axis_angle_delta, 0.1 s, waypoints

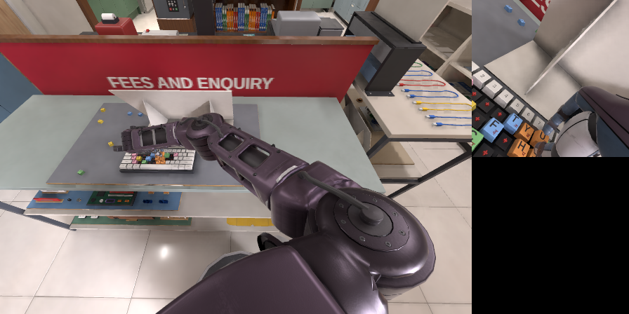R 638 -25 63, -1 0 -100, 81 -58 0, 5, tips 13 26 104, 13 49 106, 6 37 55, -9 35 48, -18 35 44. Base. Head -34 54. Camera 112 -41 624, 49 -32 -81, -55 -83 0

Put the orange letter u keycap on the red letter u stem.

position: 0.0 0.0 0.1; gripper: 0.0; thumb: 0.0 0.2 -0.1; index: 0.0 -0.2 -0.1; middle: 0.0 0.0 0.0; ring: 0.0 0.0 0.0; little: 0.1 -0.1 0.0
base: 0.0 0.0 0.0
head: 0.4 0.1
